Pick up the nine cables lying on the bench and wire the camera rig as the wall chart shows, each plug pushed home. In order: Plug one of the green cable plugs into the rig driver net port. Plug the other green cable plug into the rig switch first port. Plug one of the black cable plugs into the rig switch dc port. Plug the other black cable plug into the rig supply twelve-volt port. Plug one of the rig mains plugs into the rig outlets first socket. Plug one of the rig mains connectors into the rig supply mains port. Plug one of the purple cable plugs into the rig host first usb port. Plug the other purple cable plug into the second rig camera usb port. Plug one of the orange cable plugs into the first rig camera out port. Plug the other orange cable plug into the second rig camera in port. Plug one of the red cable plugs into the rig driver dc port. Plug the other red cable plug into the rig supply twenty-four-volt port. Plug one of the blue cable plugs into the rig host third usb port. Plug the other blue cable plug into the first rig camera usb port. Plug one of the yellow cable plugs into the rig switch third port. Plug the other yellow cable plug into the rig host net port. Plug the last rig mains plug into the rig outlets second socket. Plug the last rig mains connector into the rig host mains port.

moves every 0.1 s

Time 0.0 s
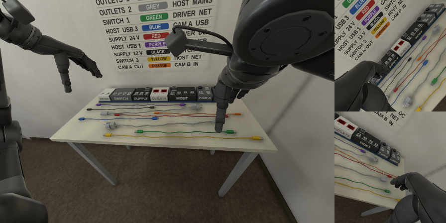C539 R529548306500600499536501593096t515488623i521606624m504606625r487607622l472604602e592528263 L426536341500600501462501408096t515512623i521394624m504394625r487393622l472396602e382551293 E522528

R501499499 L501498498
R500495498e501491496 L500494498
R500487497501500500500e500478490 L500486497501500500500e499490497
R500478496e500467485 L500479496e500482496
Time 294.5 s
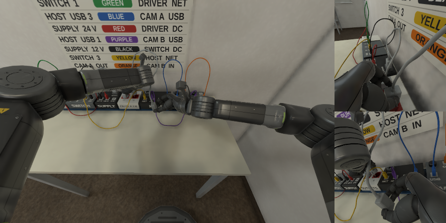C544 R487587345416555501502502600019t515528625i524562626m506562625r490543556l478541551e599557291 L448589387497578562600506497009t516471624i516440626m507455563r490457556l478458551e423538300 E500535

L499505499500502500500
L500507499e502502501
L500507499
Rt502517495 L500507499
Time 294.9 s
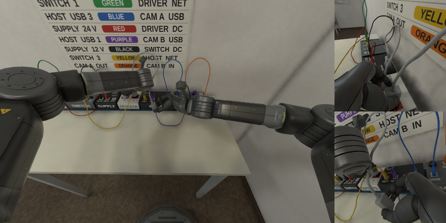C544 R487587345416555501502502600019t515528625i524562626m506562625r490543556l478541551e599557291 L448592387498579562600506496009t516471624i516440626m507455563r490457556l478458551e422538300 E500535

Rt502518494i498491497 L500507499
Rt502517495 L500507499
Rt502519494i498490497m500492497 L501506499
Rt502521493i499489496m500491496 L500504499t501477492i504524490
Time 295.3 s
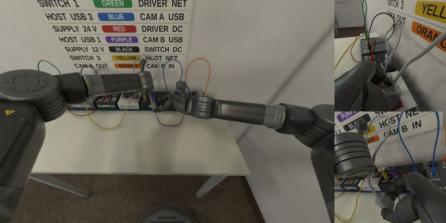C544 R487587345416555501502502600019t515528624i523563626m507562625r490543556l478541551e599557291 L448595387498578562600506496009t517471624i516440626m507455563r490457556l478458551e423540301 E500535

R499499499t501516495i499491497m500493497 L500504499
Rt501519494i499490497m499492497
Rt501521493i499489496m499491496 L500500499
Rt502523492i498488496
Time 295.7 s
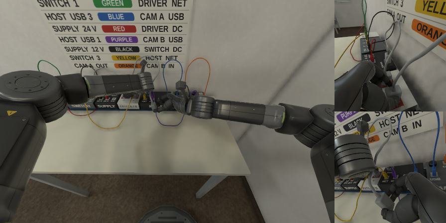C544 R487587345416555501502502600019t515528624i524562625m506562625r490543556l478541551e599557291 L448595387498579562600506496009t517471624i517440626m507455563r490457556l478458551e423541301 E500535

Ri498488496m500490495
hold
hold
L499501499t501470488i504531485
L499503499t502468487i505532484
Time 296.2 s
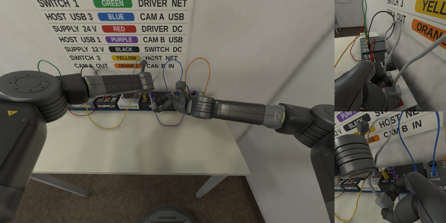C544 R487587345416554501502502600019t516528624i523562625m507562624r490543556l478541551e599557291 L448595387498579562600506496008t517471624i517440626m507455563r490457556l478458551e423541301 E500535

L499506498
Rt501519494i499490497m499492497 L499508498i506532484
Rt500516496i499492498m499494498 L499511497500500500500
L499513498500500500500
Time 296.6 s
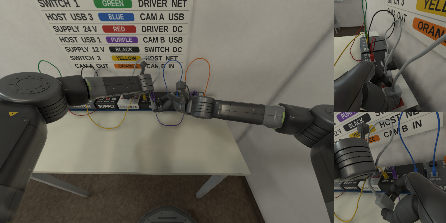C544 R487587345416555501502502600019t515528624i523563626m506562625r490543556l478541551e599557292 L448597387498578562600506496008t517471624i516440626m507455562r490457556l478458551e422542302 E500535

Rm500493497 L500512498
Rt502519494i499491497m500492496 L500513497
Rt503522493i499490497m500491496 L500515497
Rt504524492i499489497m499490496 L500518498499500500500
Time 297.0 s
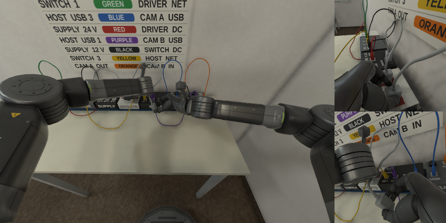C544 R487588345416555501502502600019t513527624i523562625m507562624r490543556l478541551e599557292 L448598388498577564600506496008t518470624i516440626m507455563r490457556l478458551e422543302 E500535

L500518497
L500519497
R499498501
L499515498498500500500
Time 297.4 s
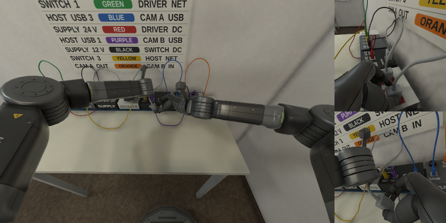C544 R487588346416555500502502600019t512527624i524561626m506562625r490543556l478541551e599558292 L448600388498576565600506496008t519470624i516440626m507455563r490457556l478458551e422544302 E500535

L499514497e503503501
Rt507524492i498491496m500489495
hold
hold
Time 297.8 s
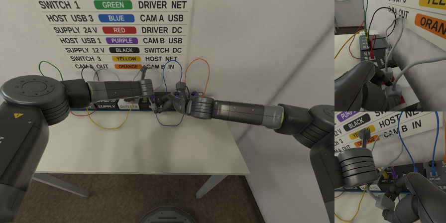C544 R487588346416555501502502600019t512527624i523561625m507562625r490543556l478541551e599558292 L448600388498576565600506496008t519470624i516440626m507455563r490457556l478458551e422544302 E500535

Rt508524492
hold
hold
L499511497t499472489i505529486m500500501r500500501
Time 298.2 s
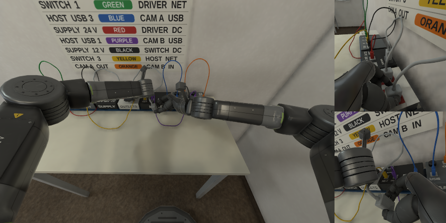C544 R487588346416555501502502600019t513527624i523561625m507562624r490543556l478541551e599558292 L448600388498576565600506496008t519470624i516440626m507455563r490457556l478458551e422544302 E500535

L499509497t497486496i502512495m500500502r500502503l500500502
Rt508524492 L499504497t496504500i499492499m500501506r500502506l501503505
L499500496t495511501i498485500m500501510l501502504
L499498497t495512500i498484500l500501503
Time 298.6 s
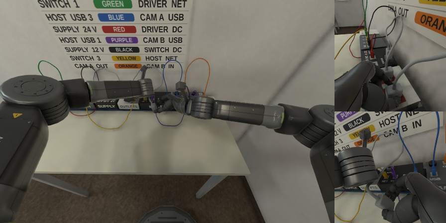C544 R487588345416555500502502600019t513527624i523561625m507562624r490543556l478541551e599557291 L448601386498577563600506496014t517474624i516434625m507456568r490459561l479460555e422543301 E500535

L500493497t497510500i499490500r500500502l500500502
L501490495t500503500i500497500r500500502
L502486492m500500501r500500502l500500502
L502479490i500501500r500500502l500500502
